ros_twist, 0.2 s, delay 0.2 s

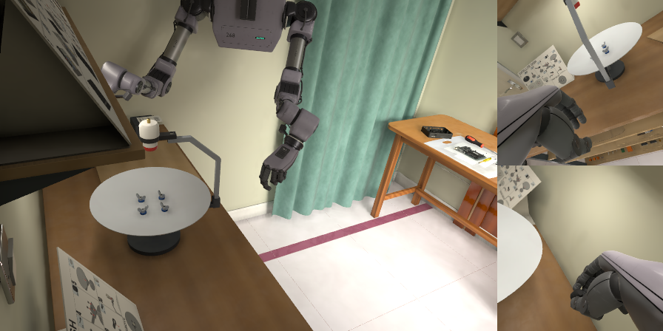R 582 -456 265, 0 -1 -100, 85 -53 0, 6, tips 15 37 124, 22 61 126, 5 55 125, -12 43 56, -28 40 51. L 648 138 204, 0 0 -100, -70 72 0, 23, tips 15 -28 124, 22 -66 125, 5 -65 125, -11 -40 66, -27 -38 60. Base. Camera 1672 52 857, -87 1 -50, -4 100 9

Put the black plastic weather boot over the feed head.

right_twist: {linear: {x: 0.115, y: 0.174, z: 0.168}, angular: {x: 0.04, y: 0.01, z: 0.18}}
right_gripper: {position: 0.000}
right_thumb: {thumb_x: 0.000, thumb_y: 0.000, thumb_z: 0.000}
right_index: {index_x: 0.000, index_y: 0.000, index_z: 0.000}
right_middle: {middle_x: 0.000, middle_y: 0.000, middle_z: 0.000}
right_ring: {ring_x: 0.000, ring_y: 0.000, ring_z: 0.000}
right_little: {little_x: 0.000, little_y: 0.000, little_z: 0.000}
left_twist: {linear: {x: 0.000, y: 0.000, z: 0.000}, angular: {x: 0.00, y: 0.00, z: 0.00}}
left_gripper: {position: 0.023}
left_thumb: {thumb_x: 0.000, thumb_y: 0.000, thumb_z: 0.000}
left_index: {index_x: 0.000, index_y: 0.000, index_z: 0.000}
left_middle: {middle_x: 0.000, middle_y: 0.000, middle_z: 0.000}
left_ring: {ring_x: 0.000, ring_y: 0.000, ring_z: 0.000}
left_little: {little_x: 0.000, little_y: 0.000, little_z: 0.000}
cmd_vel: {linear: {x: 0.000, y: 0.000}, angular: {z: 0.00}}
